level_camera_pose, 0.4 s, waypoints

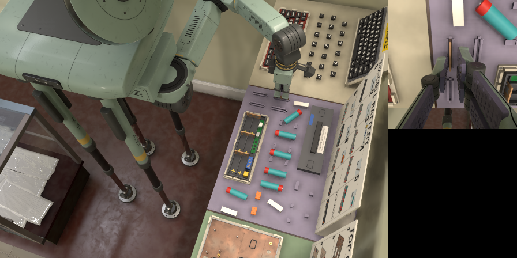R 147 1117 726, -1 100 -1, -32 -1 -95, 12. Camera 1991, -11 87 47, 99 12 0
R537779432499600499468499405012

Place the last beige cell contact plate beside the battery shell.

R537779432500600500467500405012
